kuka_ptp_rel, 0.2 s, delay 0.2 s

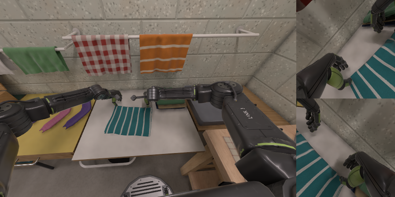R joints 83 25 -104 89 42 -60 81, 584 -70 51, 5 0 -100, 100 3 5, 34, tips 15 22 124, 21 72 125, 4 72 125, -12 72 121, -27 75 109. L joints 83 33 -104 77 66 -35 33, 627 137 50, 5 -1 -100, -90 43 -5, 35, tips 15 -22 124, 21 -71 126, 4 -72 125, -13 -72 121, -28 -74 110. Torso joints 436. Base. Head -8 45. Camera 105 -11 587, 70 -10 -71, -14 -99 0

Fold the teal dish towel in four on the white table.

R: PTP_REL {A1 0.58, A2 1.19, A3 -0.14, A4 0.46, A5 1.46, A6 3.34, A7 -4.74}
R: GRIP(37.4)
R: SET_thumb({thumb_x -0.1, thumb_y -1.0, thumb_z 0.0})
R: SET_index({index_x 0.0, index_y 1.0, index_z 0.0})
L: PTP_REL {A1 0.85, A2 0.77, A3 -0.06, A4 1.49, A5 4.76, A6 0.26, A7 -6.75}
L: GRIP(36.9)
L: SET_index({index_x 0.0, index_y -1.2, index_z 0.0})
